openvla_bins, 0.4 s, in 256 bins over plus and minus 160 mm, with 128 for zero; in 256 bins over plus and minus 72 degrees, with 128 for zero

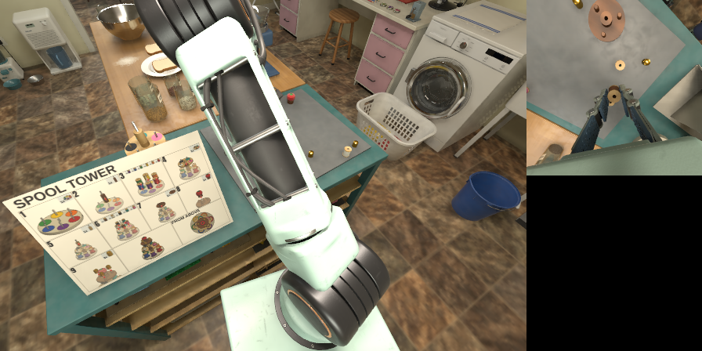R -37 -140 798, 1 59 81, -13 80 -58, 25. Base. Head -18 54. Camera 696, 0 -58 -81

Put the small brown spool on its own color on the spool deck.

58 127 113 128 128 128 32 128 128 128 128 128
